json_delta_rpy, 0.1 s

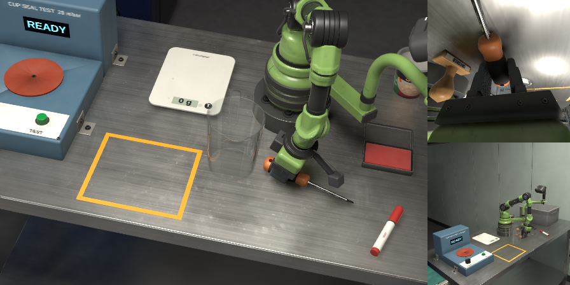R 144 160 30, 1 -31 -95, 87 47 -14, 31. Camera 869 899 1125, -41 -57 -71, -84 55 5

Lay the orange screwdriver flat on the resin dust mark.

{"arm": {"position": {"x": -0.3, "y": 6.1, "z": 13.2}, "grip": 0.00}}
